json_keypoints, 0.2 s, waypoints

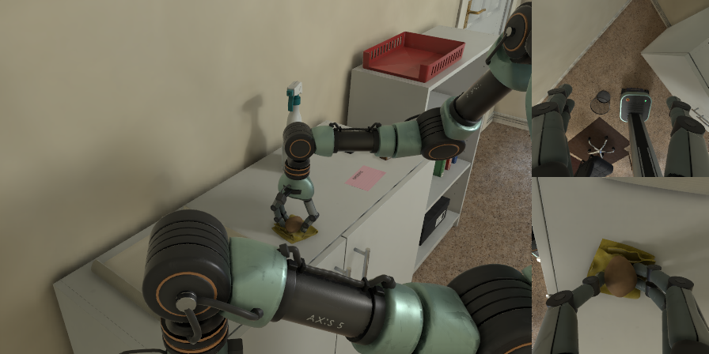R 454 -443 22, 2 -1 -100, 82 -58 2, 34, tips 0 -26 146, 12 25 146, -12 25 146. L 656 237 267, 0 0 -100, 0 -100 0, 126, tips 0 75 145, 12 -74 147, -12 -74 147. Camera 624 555 778, -8 -85 -52, -99 10 0
{"right": {"points": [452.3, -441.0, 141.7, 432.2, -427.0, 21.1, 476.2, -458.2, 22.3], "thumb": [0.0, -26.5, 145.7], "index": [11.5, 24.7, 146.3], "middle": [-11.5, 24.5, 146.5]}, "left": {"points": [656.7, 236.4, 386.7, 656.3, 163.6, 266.5, 656.5, 309.7, 266.9], "thumb": [0.0, 75.2, 145.4], "index": [11.5, -74.1, 146.5], "middle": [-11.5, -74.1, 146.5]}}

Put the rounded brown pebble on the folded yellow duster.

{"right": {"points": [452.3, -440.9, 141.9, 430.0, -425.4, 21.3, 478.5, -459.9, 22.5], "thumb": [0.0, -30.5, 145.2], "index": [11.5, 29.8, 146.4], "middle": [-11.5, 29.6, 146.6]}, "left": {"points": [656.4, 236.5, 386.8, 656.2, 163.7, 266.7, 656.4, 309.8, 266.9]}}
